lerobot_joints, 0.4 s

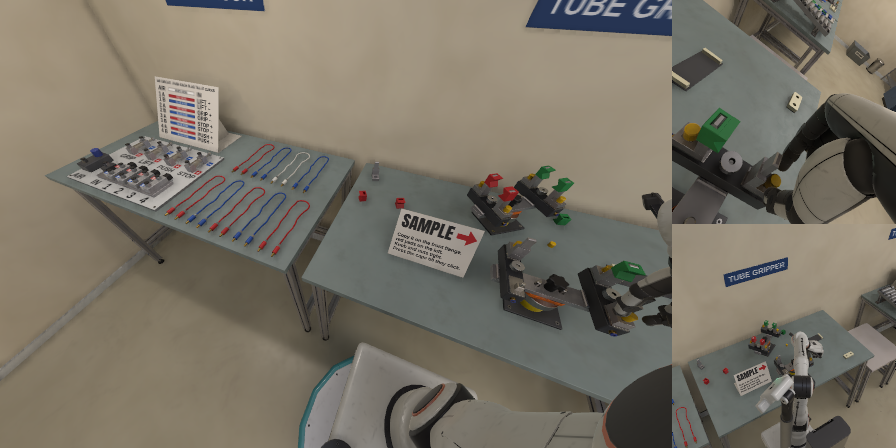R joints 33 -10 119 -55 64 58, 400 -341 167, 1 0 -100, -1 -100 0, 13, tips 22 42 176, 22 90 178, 10 62 97, -14 59 87, -31 58 78. Torso joints 400. Base. Camera 13 185 643, 61 25 -76, 38 -93 0
{"j1.pos": 33.2, "j2.pos": -9.9, "j3.pos": 118.9, "j4.pos": -55.2, "j5.pos": 64.3, "j6.pos": 57.9, "grip.pos": 9, "thumb_x.pos": 22.4, "thumb_y.pos": 42.4, "thumb_z.pos": 176.1, "index_x.pos": 21.8, "index_y.pos": 90.1, "index_z.pos": 177.8, "middle_x.pos": 9.6, "middle_y.pos": 62.3, "middle_z.pos": 96.7, "ring_x.pos": -14.4, "ring_y.pos": 58.7, "ring_z.pos": 86.8, "little_x.pos": -31.2, "little_y.pos": 58.0, "little_z.pos": 78.3, "t1.pos": 399.8, "forward.pos": 0.0, "left.pos": 0.0, "turn_left.pos": 0.0}

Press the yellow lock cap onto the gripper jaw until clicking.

{"j1.pos": 32.0, "j2.pos": -11.2, "j3.pos": 118.4, "j4.pos": -55.5, "j5.pos": 67.0, "j6.pos": 56.7, "grip.pos": 8, "thumb_x.pos": 21.2, "thumb_y.pos": 42.8, "thumb_z.pos": 176.2, "index_x.pos": 21.7, "index_y.pos": 90.0, "index_z.pos": 178.0, "middle_x.pos": 9.2, "middle_y.pos": 60.6, "middle_z.pos": 103.8, "ring_x.pos": -14.2, "ring_y.pos": 58.2, "ring_z.pos": 91.4, "little_x.pos": -29.8, "little_y.pos": 55.0, "little_z.pos": 84.1, "t1.pos": 399.8, "forward.pos": 0.0, "left.pos": 0.0, "turn_left.pos": 0.0}
